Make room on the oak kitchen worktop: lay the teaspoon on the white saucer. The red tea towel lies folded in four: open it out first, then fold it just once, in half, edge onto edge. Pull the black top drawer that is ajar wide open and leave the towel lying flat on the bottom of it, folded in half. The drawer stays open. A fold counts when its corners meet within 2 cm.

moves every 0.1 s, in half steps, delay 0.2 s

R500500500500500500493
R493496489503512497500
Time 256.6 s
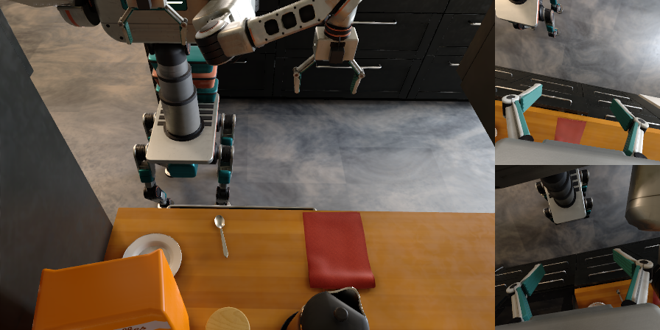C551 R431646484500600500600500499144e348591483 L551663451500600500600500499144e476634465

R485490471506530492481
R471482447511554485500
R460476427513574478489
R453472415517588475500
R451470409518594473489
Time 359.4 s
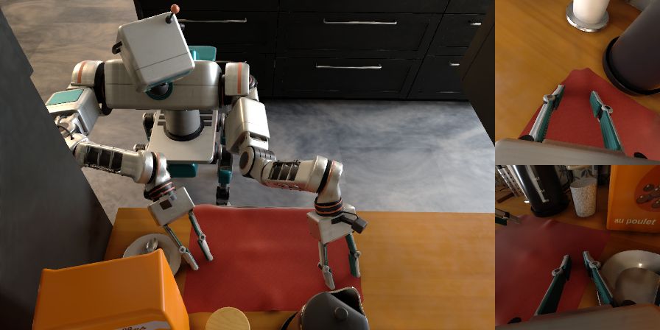C551 R467714350549557434420500441030e363696433 L555714339524581447409500459060e505715428

hold
L501504498
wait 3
R501498494 L501500494
R500488492 L502490491
R497460503 L502464501
R493432522 L502436518
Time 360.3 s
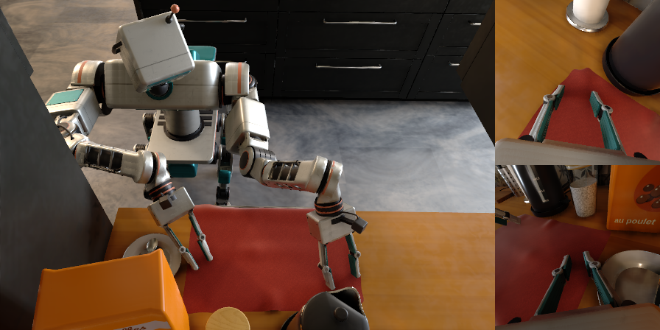C551 R467714349549557434420500441030e364696433 L555714339524581447409500459060e505714428

R486418543 L503422538
R484428553 L502434549
R487458540 L501464539
R493482522
R498492511500500500500
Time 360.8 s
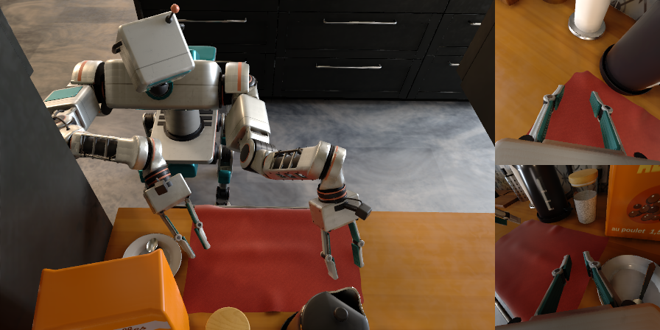C551 R465702355549557434419500441030e360688435 L556703343524581447409500459060e504707428

hold
R500500500
L500502500
hold
L502496501498500500500
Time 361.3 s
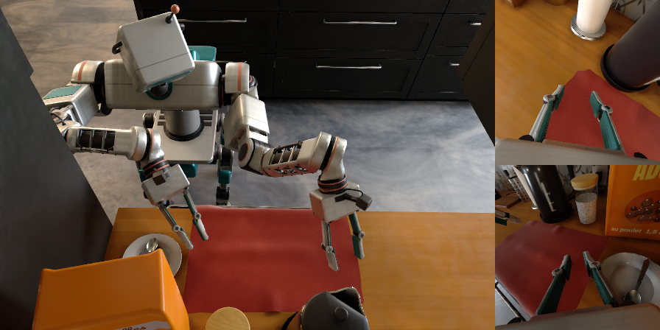C551 R465700357549557434419500441030e360687435 L556701345524581447409500459060e504707428

L508486500496498499500
L519472502490494500500
L532452503484492500500e530496505
L541430507475488500500e543496506
L547414509471488499500e556498511
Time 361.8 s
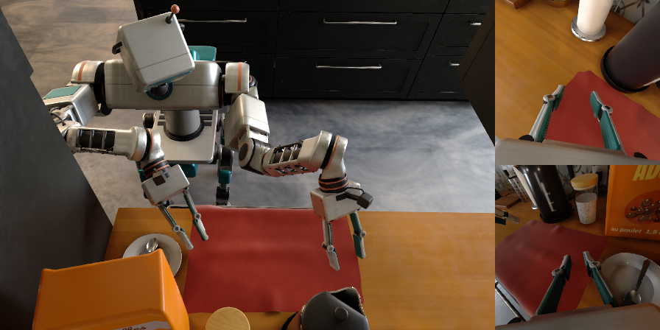C551 R465700357549557434419500441030e360687435 L557700345524580446409499458060e504707428

L548398513467486500500e563494516
L547388517463488501500e575496521
L544380520461488499500e584494525
L536382522461492499500e588496530
L522390523463494499500e595498537
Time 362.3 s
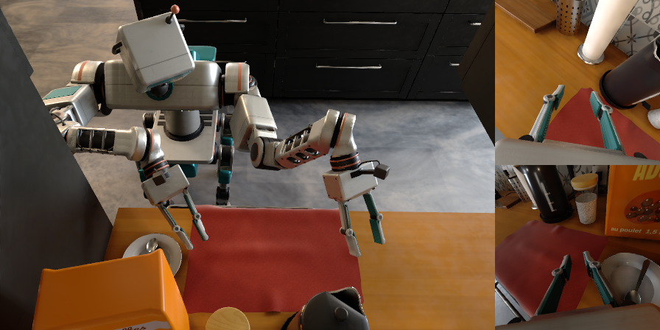C551 R465700357549557434419500441030e360687435 L566681348530567433414490451060e518705431

L510404524467500500500e597500542
L497426521472502503500e602500549
L486454518479506505500e604500555
L477484514487508507500e601504562
L470514513496510509500e596506565
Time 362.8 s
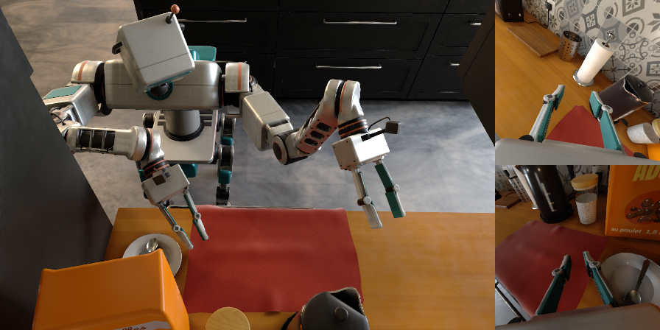C551 R465700357549557434420500441030e360687435 L570662352533552421415479451060e532704437

L468544514503512514500e590504565
L470572513511512518500e584510568
L475594514517510521500e579508569
L480606519520508524500e572506569
L483612525522504523500e563506563
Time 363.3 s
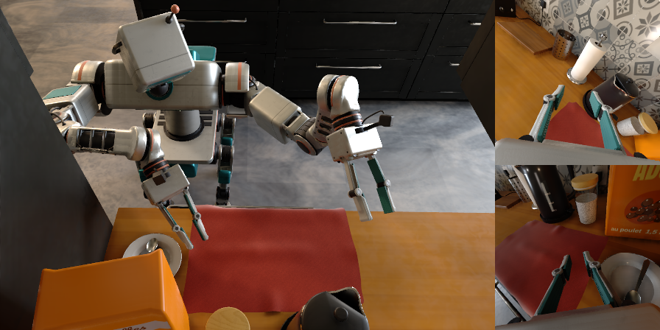C551 R465700357549557434420500441030e360687435 L565664354527550418415473456060e550705449

L488612528525502525500e553506559
L492606527524502523500e543508551
L496592526522500522500e536504545
L497574523518500516500e527502535
L498552519513500511500
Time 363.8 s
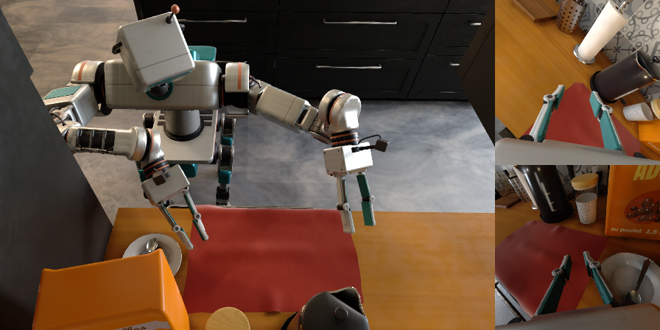C551 R465701357549557434420500441030e360687435 L562686359516565426418467453060e564707462

L498530511508500508500
hold
hold
L500502502
hold
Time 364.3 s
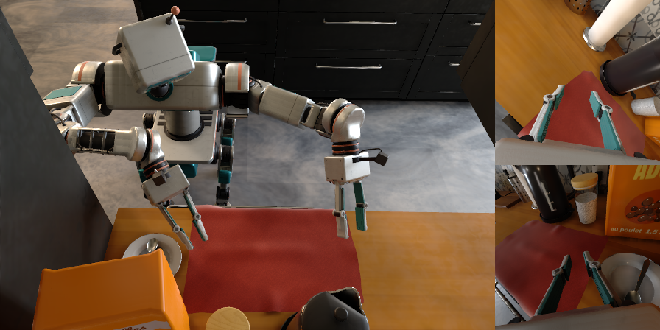C551 R465700357549557434419500441030e360688435 L561695362511571431421464450060e567708465

hold
hold
hold
hold
L500498500
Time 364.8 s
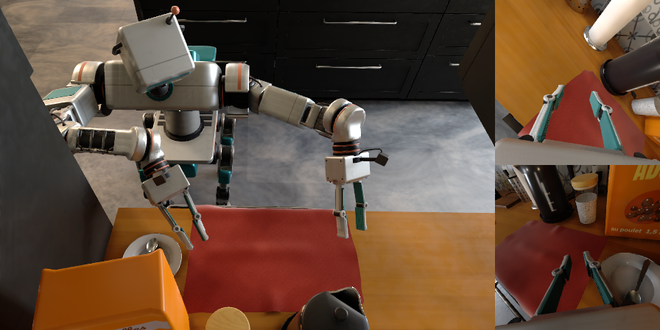C551 R465700357549557434419500441030e360688435 L561695362511572431421464450060e567708466

hold
hold
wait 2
R495500514489490507500 L499506523490494511496
R491498529477480514500 L501510547479486524490
R484496545462470523500 L502518576466478539500
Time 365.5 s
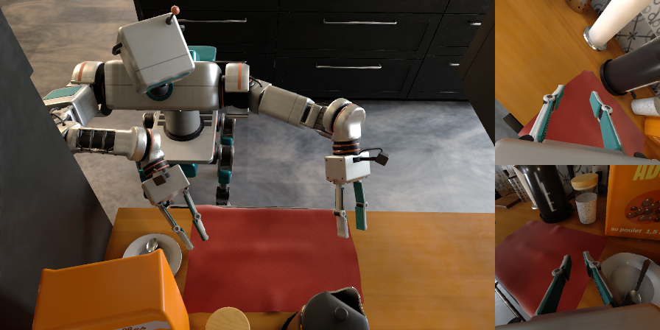C551 R465700357549556434420499440030e359687435 L561695362511571431421463450060e567708466

R481494558454462530500 L502520592458474549492
R478496563448458533500 L500524603454472554500
R477496567447456535500 L499522607452472557495
R477498567447454535500 L498520610450472557500
R480498569447454535500 L496520610450472557495
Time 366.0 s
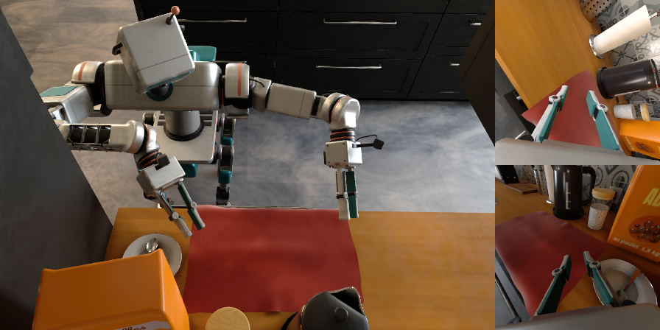C551 R462700366555547431436470429030e348687434 L562698377506556417443434451041e579715488

R479502567447454535500e429512503 L494530612450472557500e486446738
R479504567447454535500e431516504 L490540613452474555497e467466714
R478508569447454535500e432518506 L486558610455476554500e461504680
R476514572447454535500e431526504 L483574601460480549500e461538645
R475518574447454535500e432524508 L481580577472488536500e467550603
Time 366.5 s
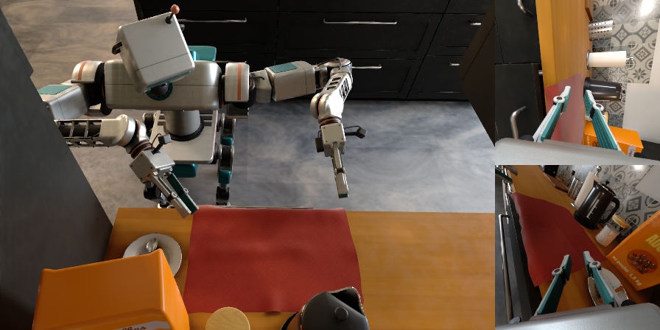C551 R458699379565537434469433432030e334686436 L562703398510528404481406471032e582708534

R475524576447454535500e434532508 L487576548e477546565
R476528578446454534500e436532509 L492556525
R476532578446454534500e439532511
R477534574450458533500e445534509
R480540569456462529500e455524511
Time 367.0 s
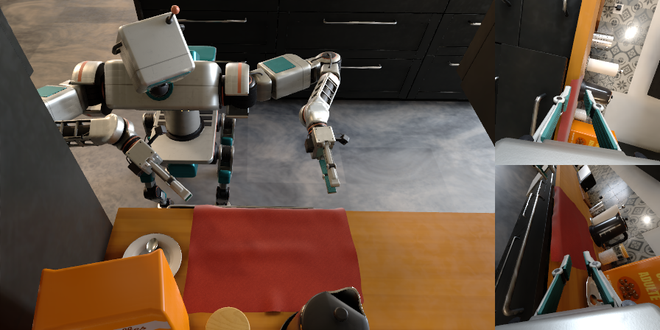C551 R453703393576532443506410458030e321691437 L560717410512515402501401485032e577716554

R485548555470474520500
R492556543482484512500
R496544528
hold
hold
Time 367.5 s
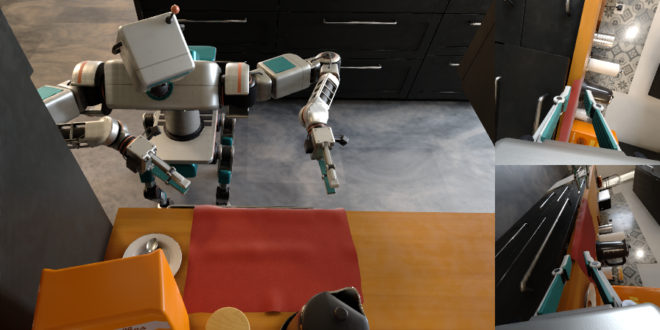C551 R450712405581531451527405484030e313697439 L560718410512515402501401485032e576716555

hold
hold
hold
R508516492500500500505 L504508483500500500507
R516530482500500500506 L506516466500500500508
R526536473 L507518451
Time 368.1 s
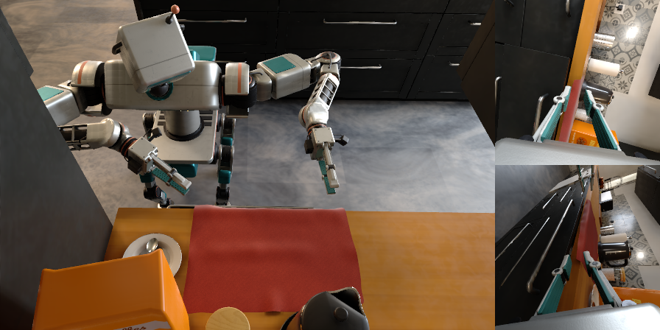C551 R450714406581532451527405484030e312699438 L560718410512515402501401485032e577716555

R532530472 L508514449
R535516475 L507506453
R537508475 L506502455
R539504474 L508502455
R539502474 L506500457
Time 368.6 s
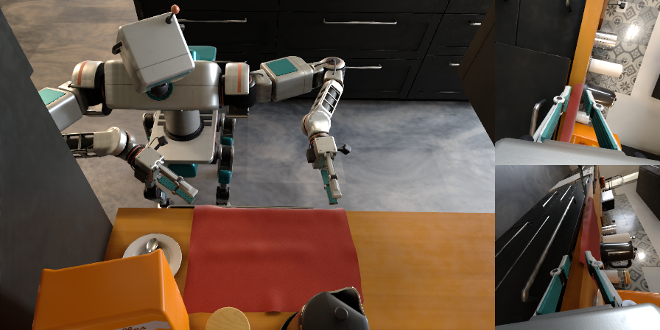C551 R456719401582532452527405484036e318703435 L561720401512515402501401485033e580717545

R539500476e536498489 L505500470
R536500479500500500489e537496491 L502500483500498500487
R525498484e525494494 L501498494
R512496491500500500477e512498497 L500494498500500500474
R503496497e504498499 L500492500
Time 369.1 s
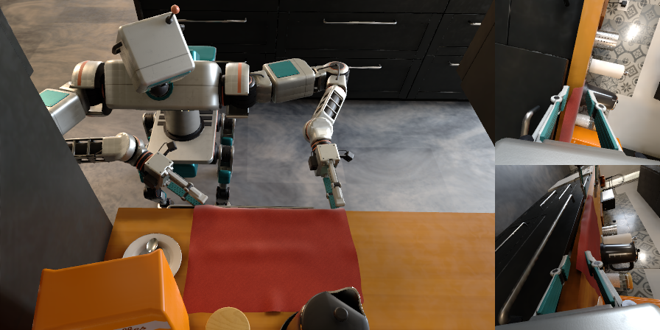C551 R463719396582532452528405484027e325703433 L562720395513515402502401485037e582716539

R500496500500500498487e498500500 L500492498500500500483
R500496502 L501492498
R498502500 L500496498
L501500496
hold
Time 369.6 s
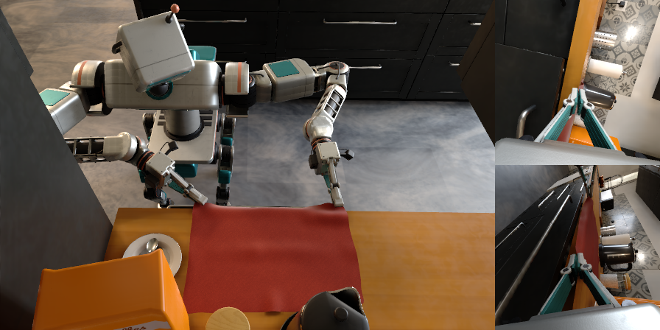C551 R463718396582531452527405485001e326702433 L562718395513515402501401485001e582716538

hold
hold
L500502498
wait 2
R500492508 L500490510e498506511
R501480520502500501500 L499478523502500501500
R501460531503500503500 L500462533
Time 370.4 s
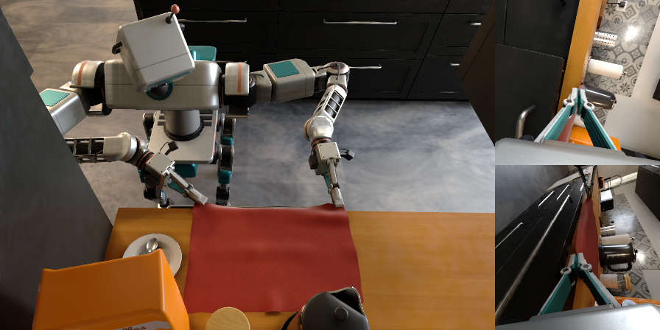C551 R463718396582531452527405485001e326703433 L562718395513515402501401485001e582716538

R502442534 L501446537504500501500
R502426533503500505500 L502430533506500501500
R501410531504500507500e513444511 L501412531510500500500
R501388531504500509500e522456507 L501390529511500502500
R501372531504500509500e532468503 L499372529513500501500
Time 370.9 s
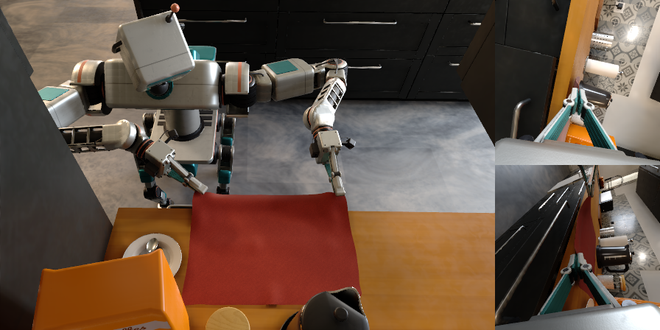C551 R464709401581533452528406483001e326695434 L562710400513518402502402482001e581715542

R500364527506500509500e539472501 L496362526513502501500
R500360527506500509500e548466503 L496358526513502501500
R500362525e550464504 L495360524511502503500
R501362522e553464506 L497362521511500503500
R501364520500500502500e553466508 L496364519509500502500e511502343
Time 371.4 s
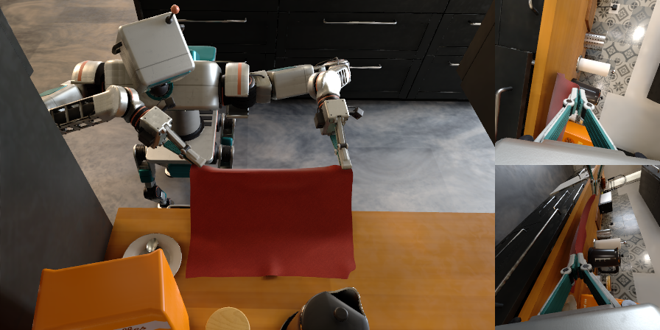C551 R464682407579540453534408479001e334686436 L563682406513526404503404474001e583711533

R500366518e554460512 L498366519511500502500e501498308
R500378516e551460514 L499376515511500502500e484490298
R499388513 L500388510511498502500
R498400511e542458519 L500398508
R500412508e537470516 L499410506506498499500
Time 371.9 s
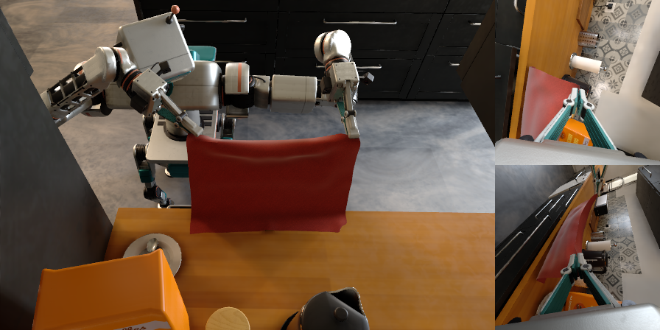C551 R464659410578541454536409479001e342680437 L562659409511533406504406468001e583711508

R501432504e538478511 L499428504
R500452502e529488507 L500450500504498499500
R500486498 L500484498
R500520492500502500500 L500520492
R500558484500504500500 L500556484
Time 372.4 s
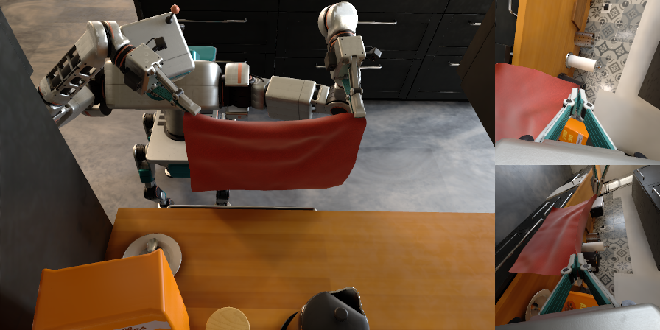C551 R464644412579541454535409479001e350674440 L562644410511536407504407464001e577701487

R502580473 L502580473
R500584459500506500500 L500584459
R500582442500508500500 L500580442
R502576421500512500500 L499574420
R502570407500512500500e504552481 L500568405
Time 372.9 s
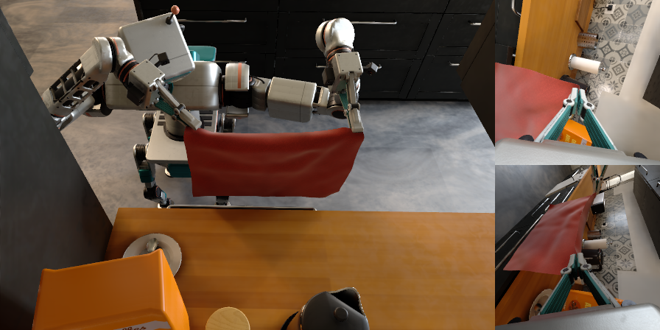C551 R464655407577541451534409478001e348680437 L562655406512536408504407464001e579707491

R500562397500516500500e508548484 L498564398
R501558393500518500500 L499558395
R500554391500520500500 L499554393
R502550390500520500500e513520495 L501550393
R500546391500520500500 L499546393
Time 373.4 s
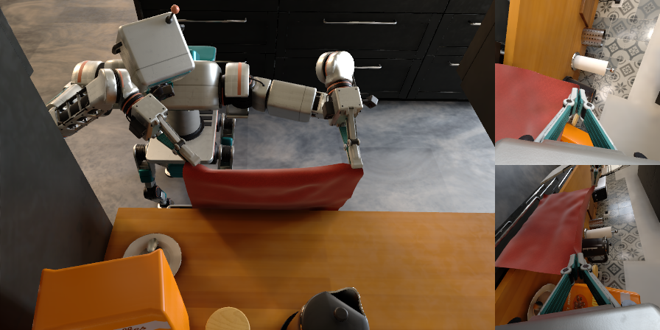C551 R464668389573541445532409475001e348690433 L562668388512537408504407463001e579713489

R499542393500520500500 L500542397
R500538399498520500500 L501538401
R502536405498518499500 L500536407
R501534411498518499500 L499534412
R500534414498518499500 L501534418
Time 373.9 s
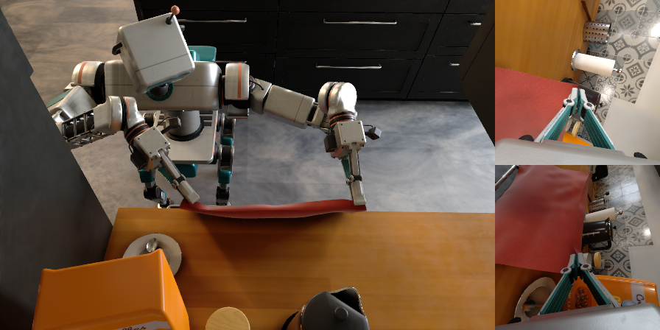C551 R464676369565541436529409471001e352693432 L562676368512537408504407463001e575718478

R501532419498518499500 L500530422
R501526426498518499500 L502526430
R499518447498514499500 L500518449
R499510469
hold
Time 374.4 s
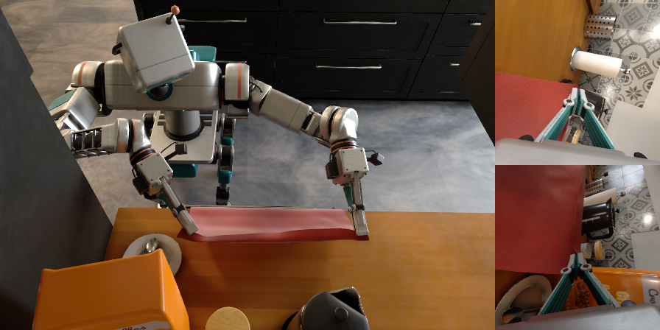C551 R464683351557540428525408468001e360696432 L562683351512537408504407463001e568721466

hold
hold
hold
hold
L500500500
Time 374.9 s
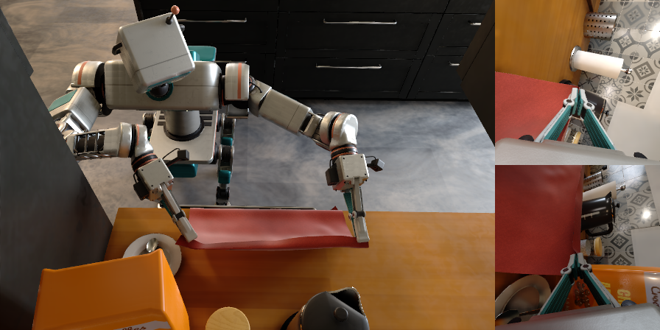C551 R464683350556539427524408469001e361696432 L561683350512536408504407464001e567721465

hold
R499500496 L501502496
R501500479498504499500e503490505 L501502479
R503502460495506497500e510486508 L503502462
R505502452493510496500e516486508 L503500452
R504504456492510494500e515492504 L504502456
R503506468492512494500e507496504 L504504466
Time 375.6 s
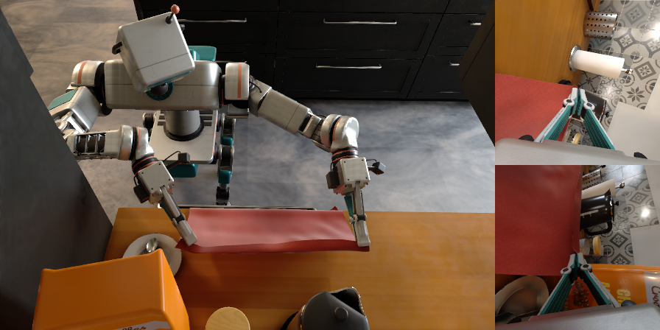C551 R464683346554537425522407470001e362694433 L562683345512537408504407464001e565721463

R502506481492510494500e502498500 L503506479
R501508498495504495500e489500498 L501508496
R499518513500498498500e478506495 L500518510498500499500
R498526525502492501500e466512494 L500528525496500499500
R496532542505488503500 L499532539
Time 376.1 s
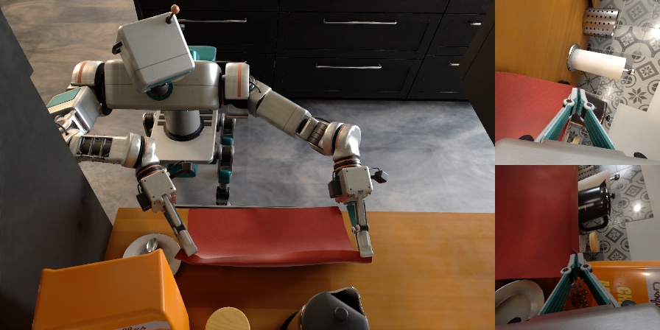C551 R465685342552532421517405473001e362694433 L562685341512536408504407464001e563721460

R495534555505482503500 L499534554496500501500
R495534565503476503500 L497536563496500501500
R493532574503472503500 L497534573496500499500
R495532581503470503500 L497532581496500499500
R494534586503472503500 L498534585496502499500
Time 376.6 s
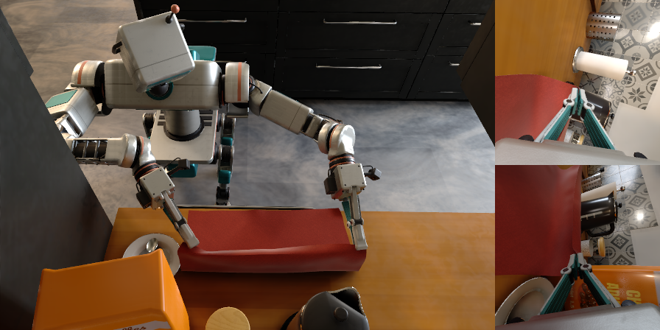C551 R464691351559535427522406473001e355697431 L562691350512533406504406467001e569725469

R494536586502472501500 L498538585496502501500
R496540585502472501500 L497540583496502501500
R495538580502474500500 L496540579496502499500
R496530561502480500500 L495530557
L496518534
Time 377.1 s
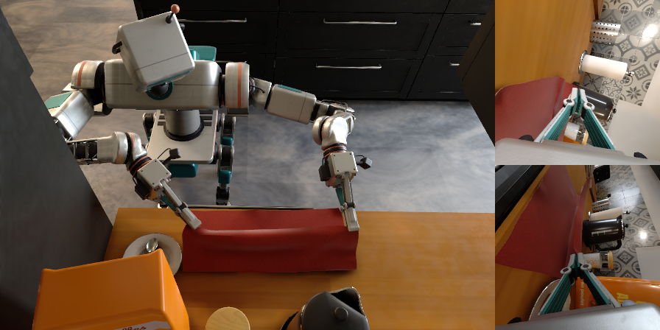C551 R463698368572536440528407477001e341704430 L562698367513529405504404471001e581724496

hold
hold
hold
hold
hold
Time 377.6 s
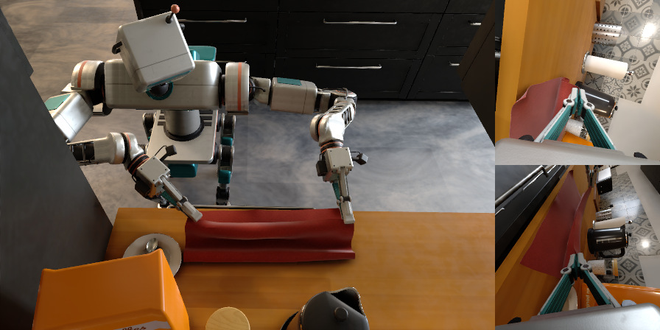C551 R463700373575536444529407478001e338706430 L561700371512528405503404472001e583720503

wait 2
R497516515500498500500 L498518517
R495532530500496500500 L496534534498500500500
R492544543500494500500 L495546547
R491544547500494500500 L492548551498500500500e500422595
R490542546500494500500 L491546549e495432581
R492536545500492500500 L493542549
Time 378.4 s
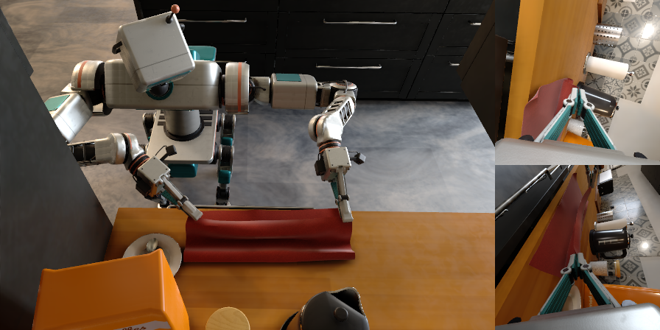C551 R462704376576536445529407479001e336709430 L561704375513527405503404473001e584714511

R494530543500492500500 L497532546
R495524540 L496526542
R496520536500494502500 L497520538
R497516532 L498518535500500500500
R496512528500496500500 L499512531
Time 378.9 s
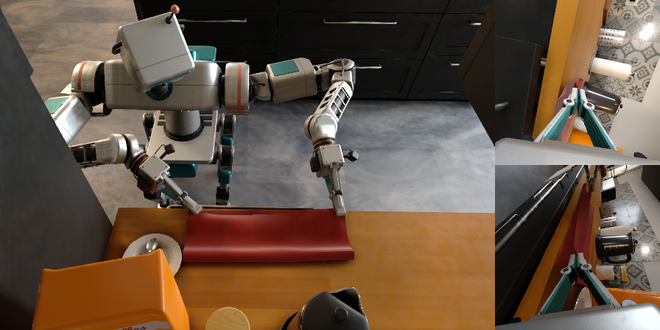C551 R461711385578536449530407480001e331714431 L560711384512527405503404473001e582702525

R498508525500496500500 L498506527
R498506519 L498504519
hold
hold
R500500502
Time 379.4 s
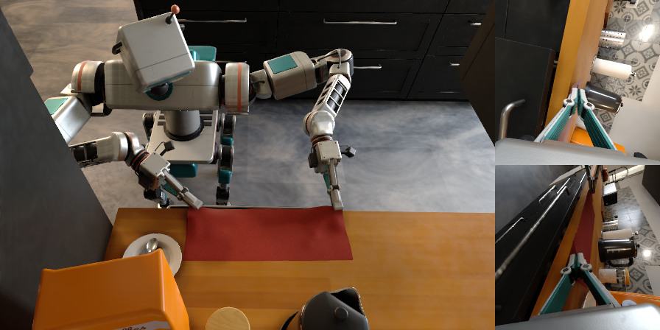C551 R461713390579536451531407481001e329715431 L560714390513527404503404473001e581697532

hold
hold
R502494500500500500514 L500496500500500500514
R502490500 L500490500
R502488500 L502488500
R500488500 L500490502
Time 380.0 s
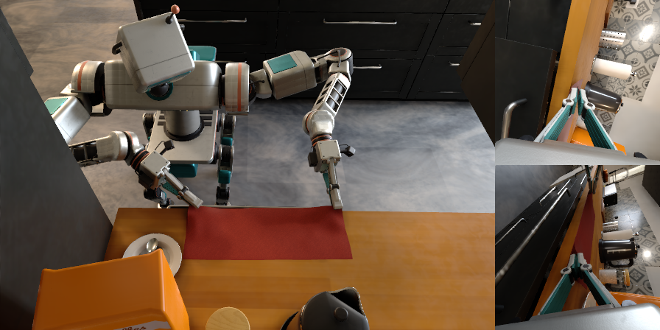C551 R461713391579536451531407481001e329715431 L560714391512527405503404473011e581697532

R494492508 L498492511
R486494518 L497496523
R480496527 L496496534
R476496530 L495496538
R473494533 L494494543
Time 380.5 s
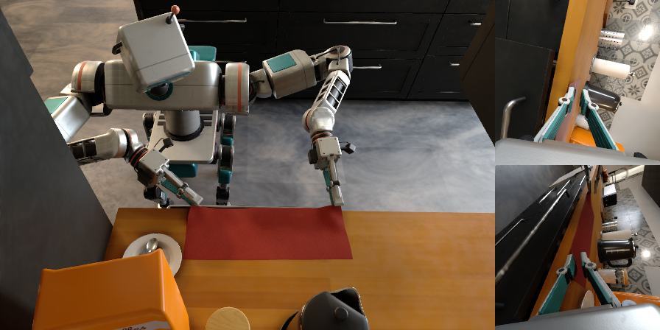C551 R460711392579536451531407481016e328714431 L560712393512527404503404473016e580696534

R470490538 L493490547
R469486542 L492486551
R469484541 L494482551e474476556
R478488530 L494486536
hold
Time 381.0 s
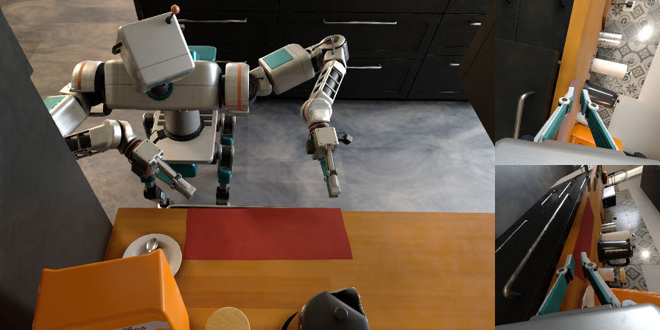C551 R454709400579536451531407481016e322713433 L558710402512527404503404474016e575690545

hold
hold
hold
R498496500 L500498502
R499486502e500492502 L500488502498500500500e491474506
R499466504498500500500e502478508 L499468504e488448509
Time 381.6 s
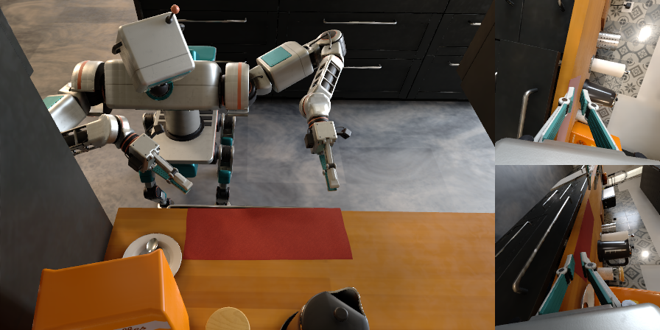C551 R452708402579536451531407481016e321712433 L558709405512527404503404473016e574689548

R499444506496500499500e504458516 L499444506496500499500e486422512
R500424508e504438524 L500424508496500499500e486404512
R502416508496500501500e503428528 L500416508e488400511
R501422506498500500500e503428530 L499422506498500500500e496410507
R501432504e502432533 L499430504e503422503
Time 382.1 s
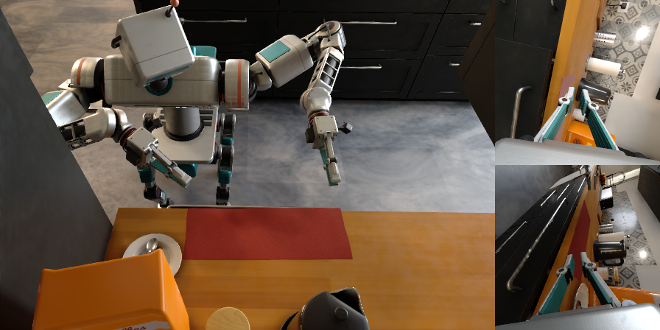C551 R452701403579535450531406483016e321706435 L558702406513525404503403475016e572679550

R500440502e498436535 L500438502e510434500
R500442500e499436537 L500440500e512436499
R500446498e499438537 L500444500e514440497
R500450498e499442537 L500450498e515444494
R499454496e501446537 L501454498502500500500e515446492
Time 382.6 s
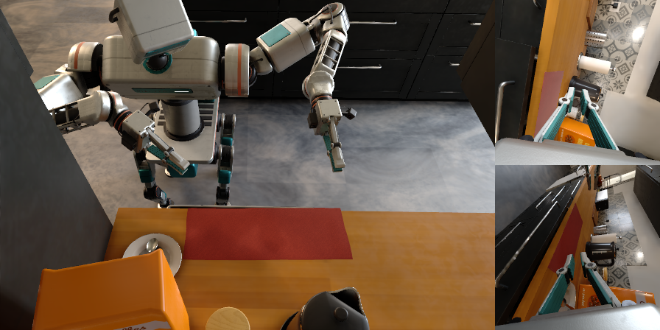C551 R452687404579535450531406484016e321693442 L558687407513524404503403476016e572664551

R499460494502500500500e503450536 L501460496e514446490
R499472494504500501500e503456536 L501472494504500499500e517452486
R498490492506500501500e503472530 L500490492506500501500e517462484
R500504492 L500504492e511476485
hold
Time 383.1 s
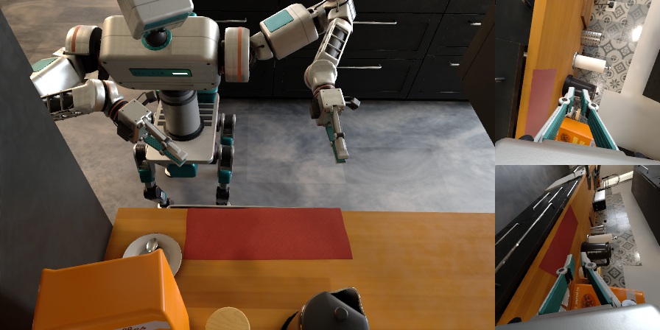C551 R452677403579535450531406483016e322681450 L558678406513525404503403475016e576652548

hold
hold
hold
hold
hold
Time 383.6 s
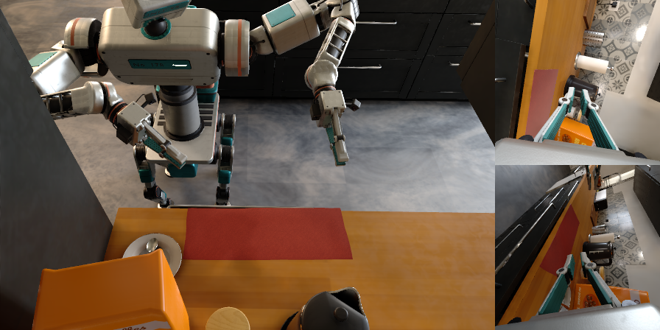C551 R452679402579537451531407481016e322681451 L558679405513527405503404473016e577650547

hold
L498496499
L497494497501502498500
L496492491503502495500
L494488485504502491500
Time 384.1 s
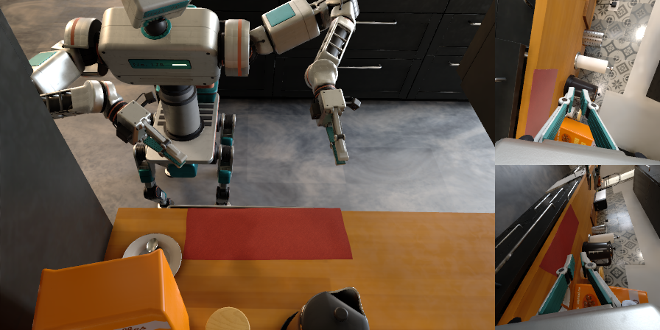C551 R452678402579536451531407481016e322681451 L558679405512527405503404473016e577650547

L490484478503502489500
L483480471505502488500
L475480465507504488500
L465480459509506487500e482460451
L454482456509510486500e482464445
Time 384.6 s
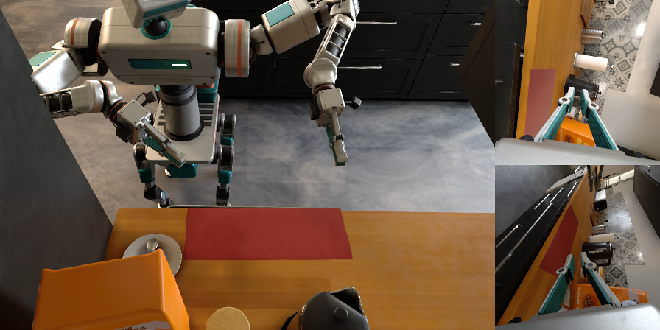C551 R452678402579536451531407481016e322681451 L557677402513529405498404471016e575646543

L445486450509512486500e483468438
L433490446509514487500e480470433
L425494444509514487500e478474427
L415500445510516489500e480480425
L411506447510516491500e480484425
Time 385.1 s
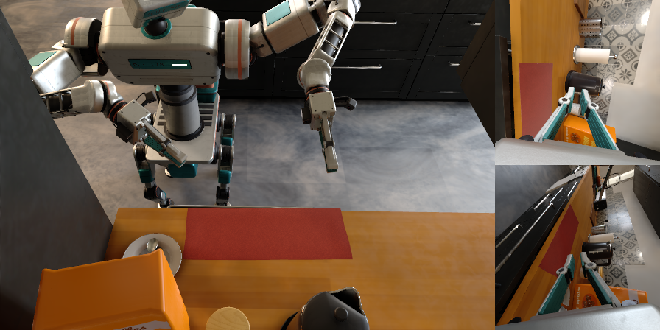C551 R452678402579536451531407481016e322681451 L548674393510533406487407465016e571639532

L410508452509518494500e481490429
L412512458509518496500e482496432
L416516461508516498500e485500438
L426516466508514500500e487504446
L436512474506512501500e489504455
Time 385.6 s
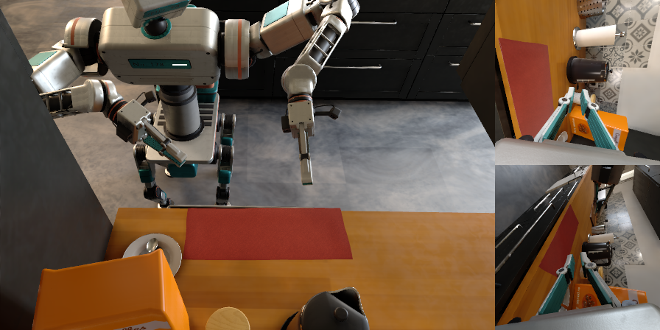C551 R452678402579536451531407481016e322681451 L530675383502540408477411460016e566635515

L451510483504510501500e492506465
L466510488e496506476
L482506492e499506486
L493500498500502500500
L498498500500502500500
